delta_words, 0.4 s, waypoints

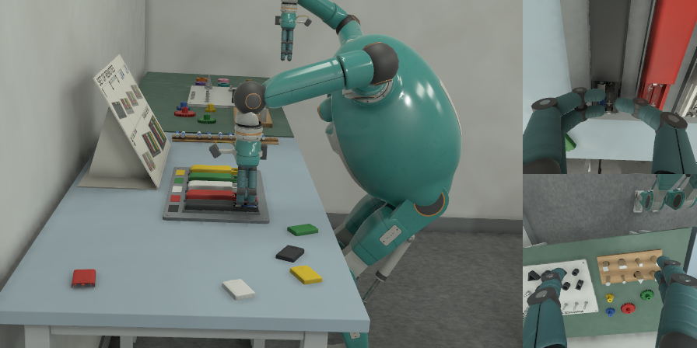R 106 307 2512, 0 100 0, -2 0 -100, 126, tips 0 -75 146, 12 74 147, -12 74 147. L -7 510 1457, 0 100 0, -6 0 100, 12, tips 0 15 130, 12 -14 131, -12 -14 130. Base. Camera 537, 2 29 96, 100 -6 0

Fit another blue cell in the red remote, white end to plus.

R right 0 L left 1 up 15 near 10 tipaway 0 open 1t500499500i500499500m500500500 B500500500
